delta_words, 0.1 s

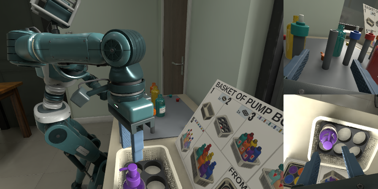R -32 226 288, 0 100 0, -52 0 85, 42. L -69 346 902, 91 0 -42, -42 0 -91, 80. Base. Camera 1241, -1 34 94, 100 4 0

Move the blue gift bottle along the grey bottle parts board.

R left 1 up 7 away 17 ccw 9 L right 0 tipaway 0
